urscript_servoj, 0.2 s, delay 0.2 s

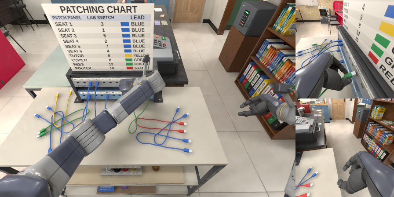R joints 76 35 -40 113 47 -90 32, 458 -372 1058, 28 45 -85, 85 -53 0, 15, tips 15 25 124, 15 68 125, 6 43 74, -10 40 66, -22 39 59. L joints -7 58 -49 56 -14 -102 141, 664 95 996, 63 4 -77, 3 -100 -2, 2, tips 18 -35 125, 16 -59 126, 7 -45 63, -10 -43 56, -22 -42 51. Torso joints 633. Base. Head 0 47. Camera 113 -2 1494, 68 0 -73, 0 -100 0
servoj([1.3351, 0.6043, -0.7024, 1.9753, 0.8190, -1.5789, 0.5649]) # right
rq_move(215) # right
set_thumb([0.015, 0.025, 0.124]) # right
set_index([0.015, 0.068, 0.125]) # right
set_middle([0.006, 0.043, 0.074]) # right
set_ring([-0.010, 0.040, 0.066]) # right
set_little([-0.022, 0.039, 0.059]) # right
servoj([-0.1202, 1.0081, -0.8554, 0.9717, -0.2390, -1.7809, 2.4533]) # left
rq_move(251) # left
set_thumb([0.018, -0.035, 0.125]) # left
set_index([0.016, -0.059, 0.126]) # left
set_middle([0.007, -0.045, 0.063]) # left
set_ring([-0.010, -0.043, 0.056]) # left
set_little([-0.022, -0.042, 0.051]) # left
set_torso([0.633])
set_base([0.000, 0.000, 0.0000])
set_head([-0.0006, 0.8204])

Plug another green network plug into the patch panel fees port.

set_thumb([0.016, 0.025, 0.124]) # right
set_index([0.015, 0.067, 0.125]) # right
set_little([-0.021, 0.039, 0.059]) # right
rq_move(255) # left
set_thumb([0.018, -0.049, 0.120]) # left
set_index([0.018, -0.044, 0.121]) # left
set_little([-0.021, -0.042, 0.051]) # left
set_base([0.000, 0.000, 0.0003])
set_head([-0.0035, 0.8187])
